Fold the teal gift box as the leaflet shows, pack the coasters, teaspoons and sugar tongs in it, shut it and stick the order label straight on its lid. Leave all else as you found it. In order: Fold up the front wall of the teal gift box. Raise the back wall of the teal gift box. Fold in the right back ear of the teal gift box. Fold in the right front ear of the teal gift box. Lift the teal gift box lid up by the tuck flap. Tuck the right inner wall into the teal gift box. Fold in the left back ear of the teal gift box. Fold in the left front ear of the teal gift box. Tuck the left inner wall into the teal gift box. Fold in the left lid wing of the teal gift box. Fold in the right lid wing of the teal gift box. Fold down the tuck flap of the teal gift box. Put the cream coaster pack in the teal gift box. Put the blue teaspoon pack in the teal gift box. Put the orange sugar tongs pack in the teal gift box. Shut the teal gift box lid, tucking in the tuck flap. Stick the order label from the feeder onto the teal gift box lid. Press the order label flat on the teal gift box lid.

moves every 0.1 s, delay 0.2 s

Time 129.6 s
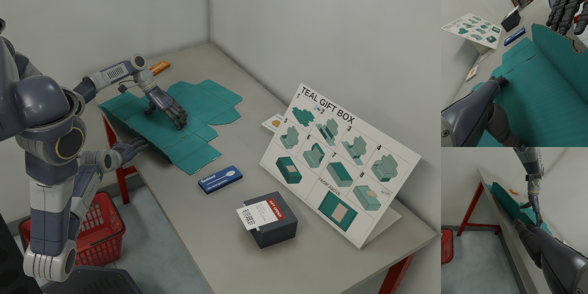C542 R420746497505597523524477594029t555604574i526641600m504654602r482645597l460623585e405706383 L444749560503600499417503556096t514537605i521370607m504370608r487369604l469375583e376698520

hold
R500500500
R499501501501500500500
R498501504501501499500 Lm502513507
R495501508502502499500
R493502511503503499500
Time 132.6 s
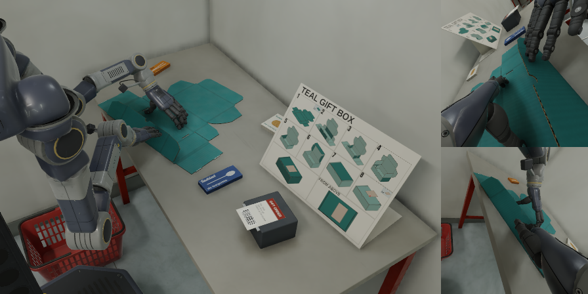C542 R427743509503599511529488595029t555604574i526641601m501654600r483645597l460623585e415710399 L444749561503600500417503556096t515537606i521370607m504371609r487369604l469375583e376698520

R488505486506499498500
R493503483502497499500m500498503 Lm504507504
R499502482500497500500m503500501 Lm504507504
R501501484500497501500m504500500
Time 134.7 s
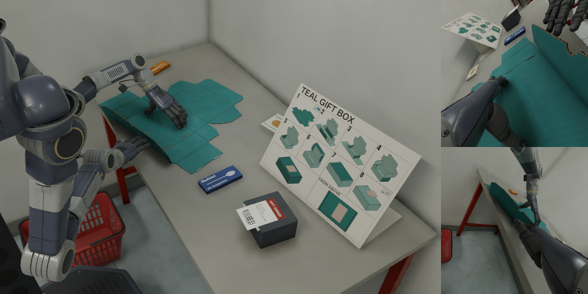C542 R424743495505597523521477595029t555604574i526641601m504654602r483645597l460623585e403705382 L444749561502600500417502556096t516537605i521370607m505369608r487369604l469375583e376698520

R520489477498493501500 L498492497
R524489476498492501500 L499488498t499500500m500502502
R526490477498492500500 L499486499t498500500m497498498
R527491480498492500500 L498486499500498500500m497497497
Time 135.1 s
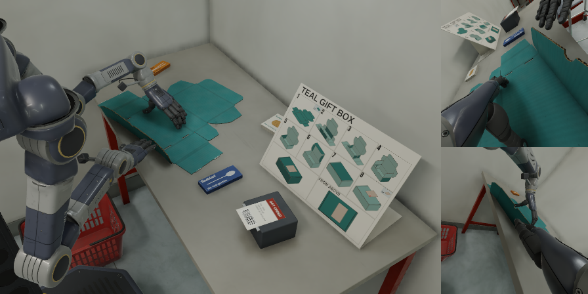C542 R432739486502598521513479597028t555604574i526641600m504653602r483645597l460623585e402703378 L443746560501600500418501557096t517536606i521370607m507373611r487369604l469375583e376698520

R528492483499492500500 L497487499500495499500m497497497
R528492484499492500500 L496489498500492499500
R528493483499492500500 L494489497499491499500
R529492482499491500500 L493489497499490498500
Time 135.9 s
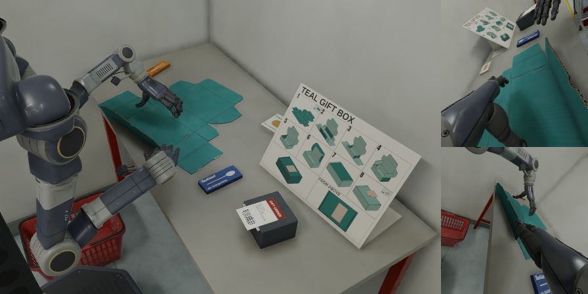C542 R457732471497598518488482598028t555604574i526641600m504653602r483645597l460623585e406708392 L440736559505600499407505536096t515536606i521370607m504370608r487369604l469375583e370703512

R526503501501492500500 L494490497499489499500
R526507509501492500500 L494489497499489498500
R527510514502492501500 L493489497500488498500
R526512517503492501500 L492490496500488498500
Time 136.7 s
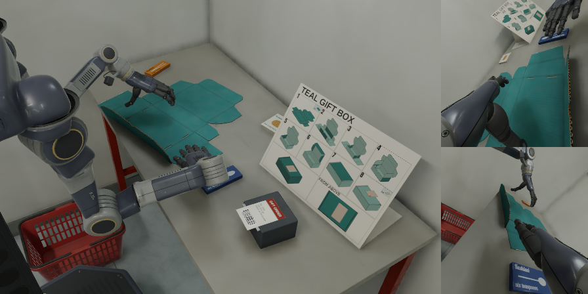C542 R480739480490597523464475590029t555604574i526641600m504653602r483645597l460623585e426708420 L434727557510599500401510501096t515536606i521370607m504370608r487369604l469375583e364708502

R504502504 L498498499500498500500
R501501501
hold
hold
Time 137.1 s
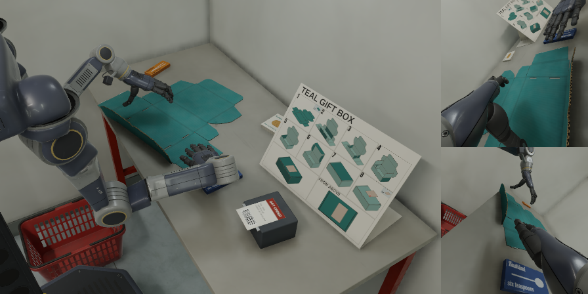C542 R482741481490597523463475589029t555604574i526641600m504653602r483645597l460623585e430707423 L434726557510599500401510497096t515536606i521370607m504370608r487369604l469375583e363708501

hold
L498499498500499499500t500493507i500510508m500508507r500509507l502507508
L496498496500497499500t500488510i500513510m500512510r500512510l503510511
L493498493501493499500i500514510m500512510r500512510
L490497491501489499500t500492506i500513509m500512509r500512508l501510509
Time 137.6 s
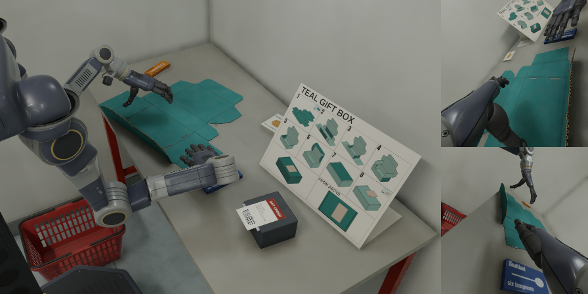C542 R482741481490597523463475589029t555604574i526641600m504653602r483645597l460623585e430707423 L433726556511599501401511494096t515528613i521380615m504378616r487378612l472382592e362708500

L487498489501487498500t500495503i500512507m500512507r500513508l500511509
L486498489501486498500t500496503i500512507m500513506r500513506l500511508
L486498489501485498500t500497502i500513504m500513503r500512503l500510507
L488497488501485498500t500495502i500510502m500511501r500511501l500510506
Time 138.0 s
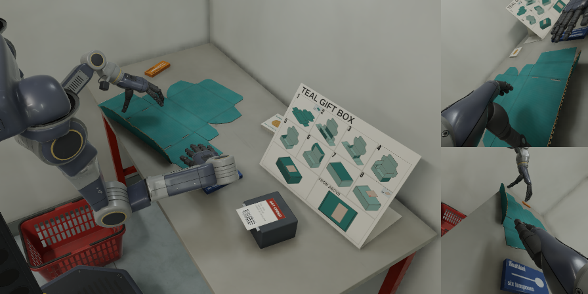C542 R482741481490597523463475589029t555604574i526641600m504653602r483645597l460623585e430707423 L427725552513599505404514474096t515521618i521395624m504394625r487393621l472395602e355710491

L488497488501485498500t500492504i500509501m500513500r500513500l500509504
L487496488501485498500t500491504i500512500m500512500r500513500l501510504
L486497488501485498500t500490504i500512500m500513500r500512500
L485497488501485498500t500489502i500511500m500512500r500513500l500511502
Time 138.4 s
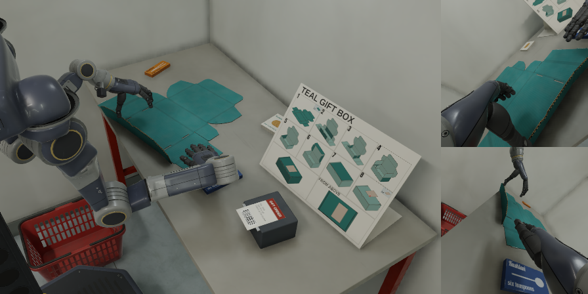C542 R482741481490597523463475589029t555604574i526641600m504653602r483645597l460623585e430707423 L423724547515599509412517456091t515514622i521407626m504408625r488408621l472406607e345710481

L486497488501486498500i500511500m500512500r500511500l500508501
L487497488501486498500t500488500i500505500m500505500r500505500l500506500
Ri500500499 L488498490501487498500t500488500i500505500m500504500r500503500l500505500
L490500492501489498500t500488500
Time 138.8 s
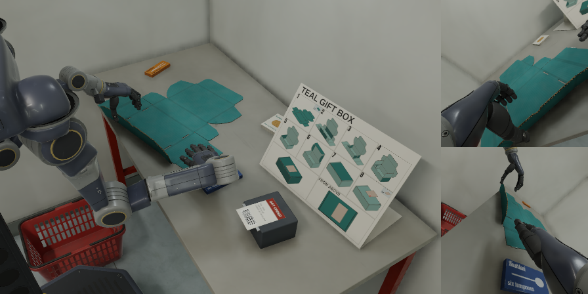C542 R482741481490597523463475589029t555604574i526641600m504653602r483645597l460623585e430707423 L417723542515598514425521438065t515501624i521421625m504421625r488421621l473417609e335707472

Ri500500499 L494505495500493499500t500488500r500502500
Ri500504495 L498509499500497500500t500495500i500504500m500502500
L500510501500499500500t501482498i500511498m500506499
L501510501t500499500i500501500m500501500
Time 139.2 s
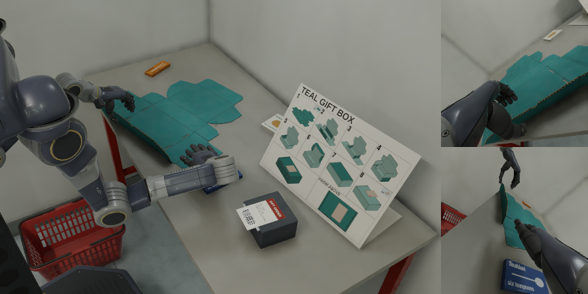C542 R482741481490597523463475589027t555604574i526639603m504653602r483645597l460623585e430707423 L414725541515597516432522430049t515487624i521423626m504423625r488422621l472421609e331705468

L500507501t500486498i500504499m500502499
Ri501503496 L500503500t499504501i500494501m500497501
hold
L500500499
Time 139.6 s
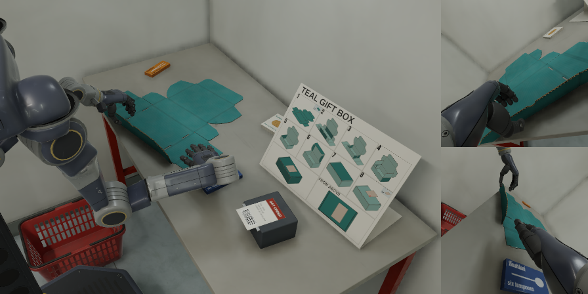C542 R482741481490597523463475589028t555604574i526640601m504653602r483645597l460623585e430707423 L415728541515597516433522430038t515479624i521427625m504425625r488423621l472421609e330705468

Li500498500m500499500
hold
L499500500
L499502500
L500505500
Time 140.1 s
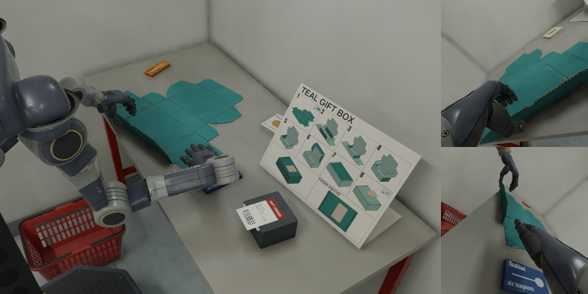C542 R482741481490597523463475589028t555604574i527640601m504653602r483645597l460623585e430707423 L415728541515597516433522430044t515483625i521423625m504423625r488423621l472421609e330705468

L501509500
L501511501501500499500
L501513502
L501513502
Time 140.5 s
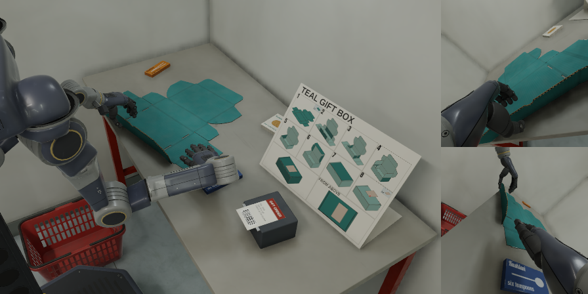C542 R482741481490597523463475589028t555604574i527640601m504653602r483645597l460623585e430707423 L416732542516597517433523430045t515483625i521423625m504423625r488423621l472421609e330705467

L501510502
L500506501
hold
hold
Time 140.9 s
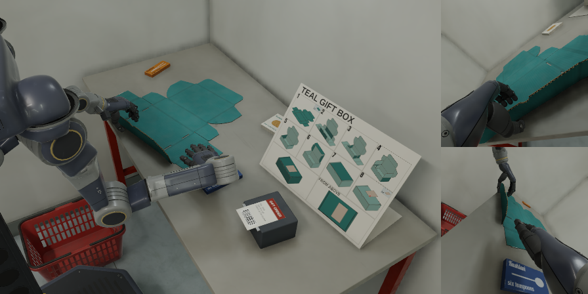C542 R482741481490597523463475589028t555604574i527640601m504653602r483645597l460623585e430707423 L416736543516597517433523430045t515483625i521423625m504423625r488423621l472421609e330705467

hold
Lt500494500i500505500m500505500r500505500l500505500
hold
Lt500494500i500505500m500505500r500505500l500505500
Lt500495500i500505500m500505500r500505500l500505500
Lt500495500i500505500m500505500r500505500l500505500
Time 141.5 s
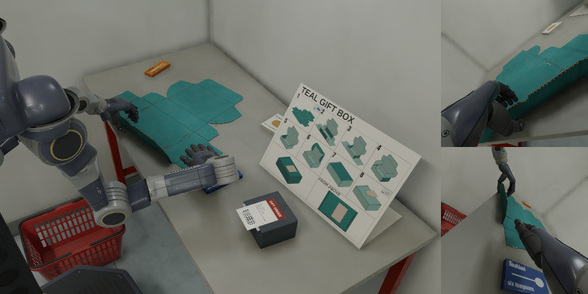C542 R482741481490597523463475589028t555604574i527641601m504653602r483645597l460623585e430707423 L416736542516597517433523430035t515478625i521428625m504428625r488427621l472425609e330705467

Lt500495500i500505500m500505500r500505500l500505500
Lt500495500i500505500m500505500r500505500l500505500
Lt500495500i500505500m500505500r500505500l500505500
Lt500495500i500505500m500505500r500505500l500505500
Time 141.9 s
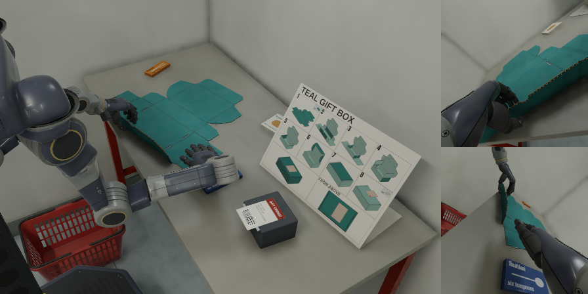C542 R482741481490597523463475589028t555604574i527641601m504653602r483645597l460623585e430707423 L416736542516597517433523430024t515473625i521433625m504433625r488433621l472431609e330705467

Lt500495500i500505500m500505500r500505500l500505500
Lt500495500i500505500m500505500r500505500l500505500
Lt500495500i500505500m500505500r500505500l500505500
Lt500494500i500506500m500505500r500505500l500505500
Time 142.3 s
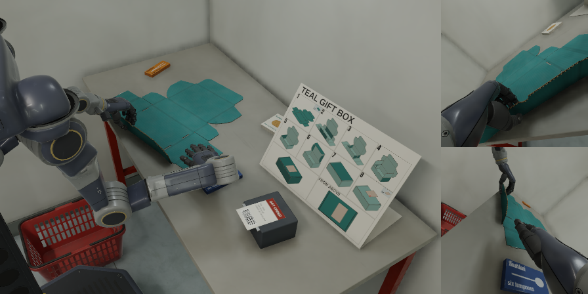C542 R482741481490597523463475589028t555604574i527641601m504653602r483645597l460623585e430707423 L416736542516597517433523430010t515466625i521440626m504440625r488440621l472438609e330705467

Lt500494500i500506500m500505500r500505500l501505500
Lt500494500i500506500m500506500r500505500l501506500
Lt500494498i500503499m500501499r500506500l500506500
Lt501486495i499506497m500502498
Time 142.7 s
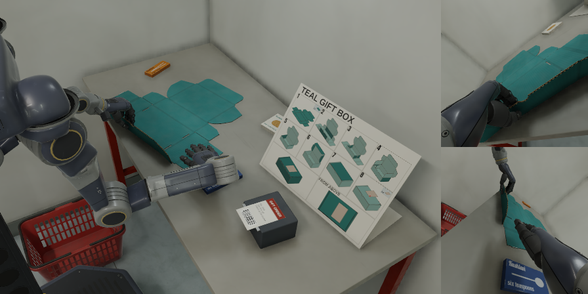C542 R482741481490597523463475589028t555604574i527641601m504653602r483645597l460623585e430707423 L416736542516597517433523430001t515461625i521446626m504445626r488445622l472444609e330705467

Lt502478490i499509495m500503497r500503499
Lt503476489i499510495m500504497r501504498l501502499
Lt502477490i499511495m501505498r501505498
Li499512495r501504498
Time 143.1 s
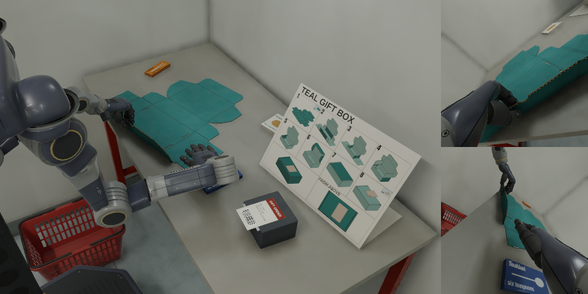C542 R482741481490597523463475589028t555604574i527641600m504653602r483645597l460623585e430707423 L416736542516597517433523430000t515459624i521446625m504446625r487448622l472449609e330705467

hold
Lm500505498
hold
hold
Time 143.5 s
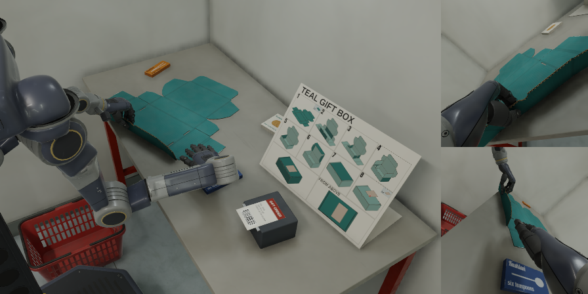C542 R482741481490597523463475589028t555604574i527641600m504653602r483645597l460623585e430707423 L416736542516597517433523430000t515459624i521446625m504447625r488449621l473450609e330705467

L499500499
L497500499500501500500
L495500498500502500500
L493500498500503499500
L490501497500504499500
L488501497500504500500
